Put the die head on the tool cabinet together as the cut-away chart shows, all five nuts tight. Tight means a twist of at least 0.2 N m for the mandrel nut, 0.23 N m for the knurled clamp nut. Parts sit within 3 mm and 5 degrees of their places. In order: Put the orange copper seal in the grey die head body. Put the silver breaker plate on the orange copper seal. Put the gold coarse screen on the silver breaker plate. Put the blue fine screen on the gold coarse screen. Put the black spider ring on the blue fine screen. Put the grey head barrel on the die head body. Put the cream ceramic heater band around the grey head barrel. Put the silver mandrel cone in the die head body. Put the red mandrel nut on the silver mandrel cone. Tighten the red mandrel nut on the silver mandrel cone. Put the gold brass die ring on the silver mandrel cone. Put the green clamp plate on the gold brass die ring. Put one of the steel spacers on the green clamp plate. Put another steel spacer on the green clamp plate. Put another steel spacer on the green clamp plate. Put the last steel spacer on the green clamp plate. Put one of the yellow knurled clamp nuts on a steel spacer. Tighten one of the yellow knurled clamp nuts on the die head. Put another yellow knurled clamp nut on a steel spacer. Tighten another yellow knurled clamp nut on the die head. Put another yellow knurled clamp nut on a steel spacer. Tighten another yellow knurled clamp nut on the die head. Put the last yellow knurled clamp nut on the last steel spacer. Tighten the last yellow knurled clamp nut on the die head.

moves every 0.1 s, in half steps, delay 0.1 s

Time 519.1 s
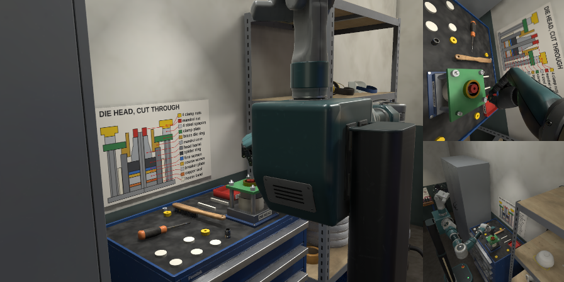C510 R528576559504593536401500510000t514539625i516553626m506544573r490541565l478540556e629527519

R383548524479558506500t501496500i499507500e368438582
R384546526479558508500t501501500i500502500l500500502
R385546529483558511500t501495500i499510501
R387548529483558513500t500501500i499505500
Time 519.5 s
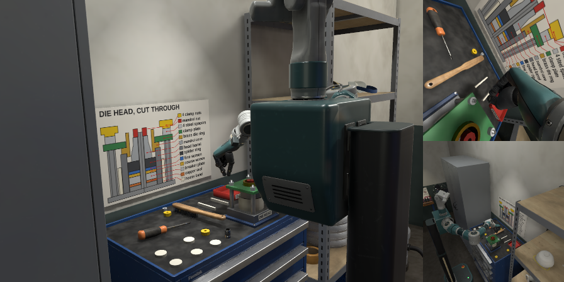C510 R504586565511598518413501549000t515537625i516553626m506544574r490541566l478540558e600517535

R391550529484558514500t500496500i499507500l501500501e365508528
R393548528485558516500t500501500i500503499e372520517
R393550528485558518500t500496500i499509500l500499501e370528507
R391548527488558519500t500501500i500504499l500499501
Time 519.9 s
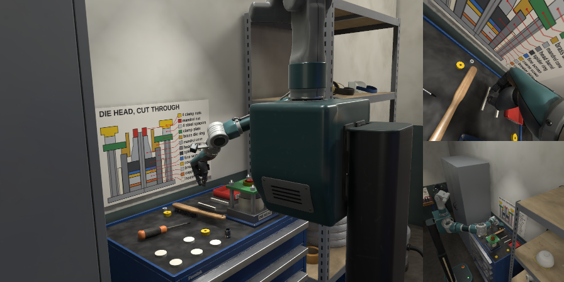C510 R483595570506600504436501577000t515536625i516556626m506544574r490541566l479540559e579519539

R391548527490556521500t500497500i500503500
R391546527493556522500t500499500i500499500
R401542526495554521500t500494500i499505500
R411538520498550518500t500491500i499509500e383552453
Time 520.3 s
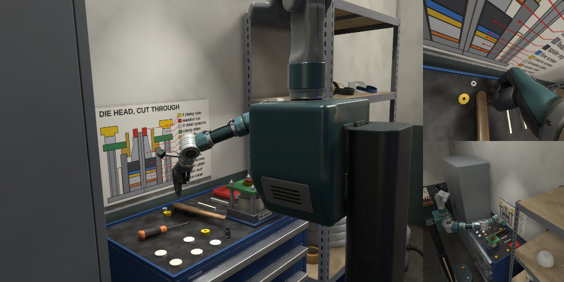C510 R459605576491600496471501596004t515533625i516560626m506544574r490541566l479539560e552528536

R441538513500536513500e412546458
R470536507501518508500e445534471
R493528505501508504500e477528483
R501512502e486514490
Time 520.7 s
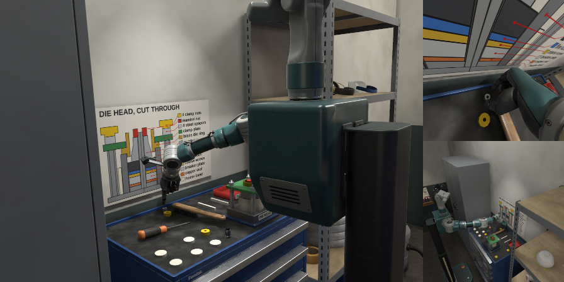C510 R448613578483598498492501600016t515525625i515569626m506544574r490541566l479539560e534537528

Ri500500499e492510495
hold
R501500497
hold
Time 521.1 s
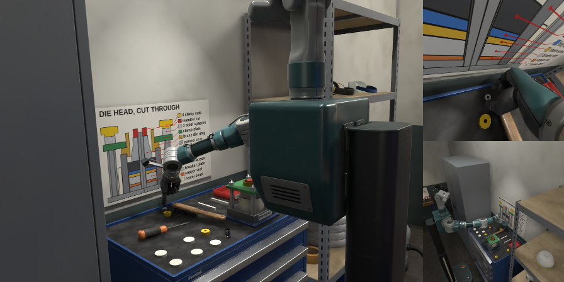C510 R448614579482598499493500600017t515525625i515569625m506544574r490541566l479539560e533538528

hold
R502510495
R502524495
R502532495
R501530496t500503500
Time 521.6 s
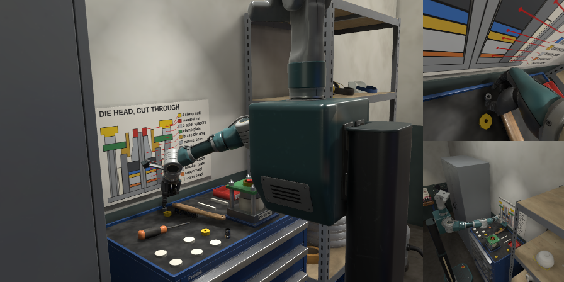C510 R448618579482598499493500600017t515525625i515569625m506544574r490541566l479539560e532541527

R501520496t500506500i500496500
R501508496
Rt500505500i500496500
Rt500505500i500496500
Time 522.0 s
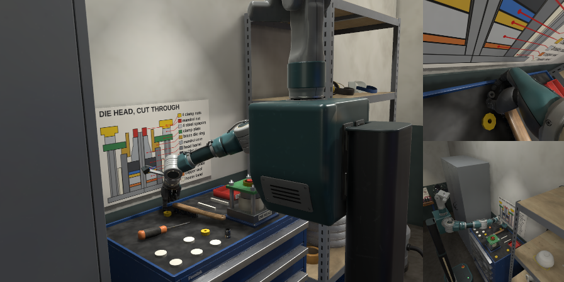C510 R448622579482598499493500600011t515529625i515566625m507544574r490541566l479539560e532543526

Rt500505500i500496500
Rt500505500i500496500
Rt500502499i500499500
Rt501505498i501495499m500500499r500500499l500500499
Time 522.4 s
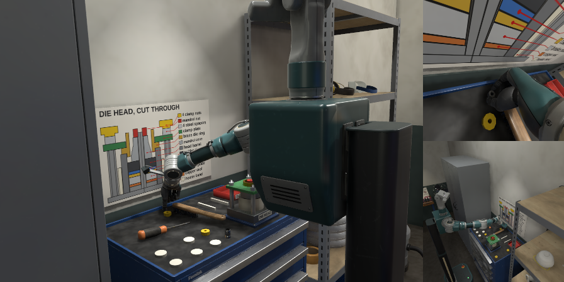C510 R448621579482598499493500600005t515534625i515563626m507544574r490541566l479539560e531543526

Rt501509497i502491497m500500497r500500497l501500497
R502500495t501511496i502489496
Rm500500497r500500497l501501497
Rt501511497i501490497m500500497r500500497l501500497
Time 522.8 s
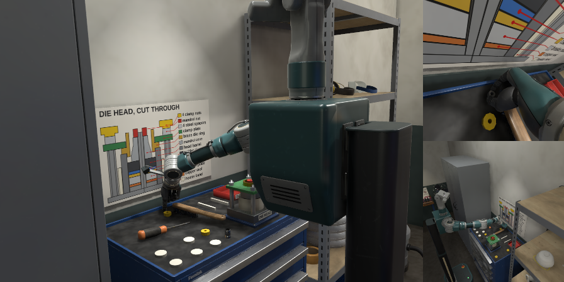C510 R448622578482598499493500600003t515535624i516562625m507544572r490540564l479539557e532543526

Rm500500497l500500498
Rm500500497r500500497l500500498
R501496496
R501492496m500500497r499500497l500501498
